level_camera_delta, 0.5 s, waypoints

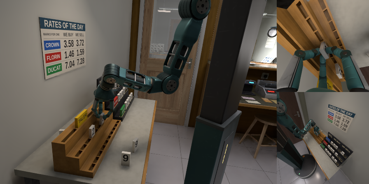R -153 385 774, -14 99 2, 36 7 -93, 13, tips 0 -13 150, 15 9 152, -11 6 150. Base. Camera 503, 2 31 95, 100 -7 0

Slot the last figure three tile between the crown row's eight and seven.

R500450510500500500487t500504498i488493495m507496496 B500500500
